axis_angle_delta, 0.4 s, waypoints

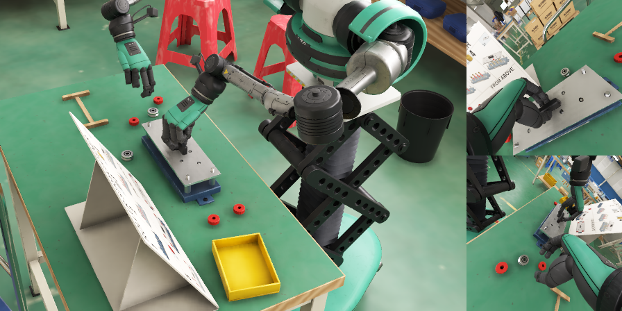R 466 -249 92, 0 0 -100, -9 100 0, 36, tips 15 21 125, 24 72 125, 6 72 125, -10 40 66, -21 39 59. L 469 0 79, 0 0 -100, -100 0 0, 9, tips 15 -33 124, 23 -57 125, 6 -57 125, -10 -40 64, -21 -39 58. Base. Camera 997 1161 1053, -40 -67 -62, -88 48 5

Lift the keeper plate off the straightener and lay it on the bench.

right position: 0.0 0.0 0.0; gripper: 3.6; thumb: 0.0 0.0 0.0; index: -0.1 0.0 0.0; middle: 0.0 0.0 0.0; ring: 0.0 0.0 0.0; little: 0.0 0.0 0.0
left position: 0.0 0.0 0.8; gripper: 0.0; thumb: 0.2 -2.2 -0.8; index: -0.2 1.0 -0.4; middle: -0.1 1.0 -0.5; ring: 0.0 0.0 -0.4; little: 0.1 0.0 -0.3
base: 0.0 0.0 0.0
